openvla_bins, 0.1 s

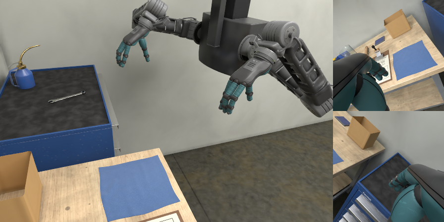R -128 -201 985, -4 85 52, -83 26 -49, 96, tips 15 -12 123, 21 106 124, 4 106 125, -13 107 122. L 214 -27 736, -4 86 52, 83 -26 49, 96, tips 15 12 123, 21 -106 124, 4 -106 125, -13 -107 122. Base. Camera 1515, 4 -86 -52

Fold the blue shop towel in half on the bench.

128 128 128 128 128 128 255 128 128 128 128 128 128 128 128 128 128 128 128 128 128 128 128 128 128 255 128 128 128 128 128 128 128 128 128 128 128 128 146 122 139
